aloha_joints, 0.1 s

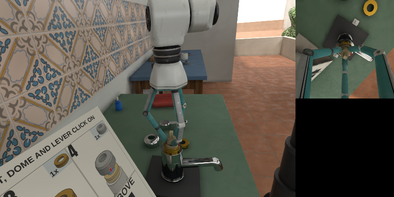R joints 84 20 -107 106 79 -74 -70, 497 33 137, 0 0 -100, -93 36 0, 19, tips 0 -15 199, 14 8 199, -15 9 199. Torso joints 490. Base. Camera 596 433 426, -11 -92 -39, -98 15 -8
[1.473, 0.343, -1.862, 1.858, 1.383, -1.292, -1.221, 0.11, 0.000, -0.015, 0.199, 0.014, 0.008, 0.199, -0.015, 0.009, 0.199, 0.490, 0.000, 0.000, 0.000]

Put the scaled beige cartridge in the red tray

[1.502, 0.354, -1.838, 1.882, 1.415, -1.317, -1.219, 0.02, 0.000, 0.000, 0.193, -0.006, -0.004, 0.190, 0.006, -0.003, 0.190, 0.490, 0.000, 0.000, 0.000]
